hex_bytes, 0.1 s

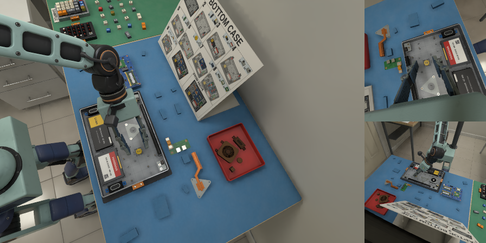R -101 579 147, 20 86 -47, -93 1 -38, 47. Camera 632, 8 92 37, 100 -8 0

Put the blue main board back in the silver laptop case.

70C7DF7518047847F7A0F
